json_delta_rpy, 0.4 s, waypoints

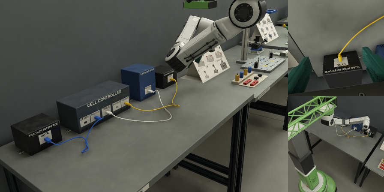R 744 -306 174, 34 0 -94, -1 100 0, 94. Base. Camera -87 1056 629, 62 -69 -38, -76 -65 -5

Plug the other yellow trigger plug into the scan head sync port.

{"done": true}
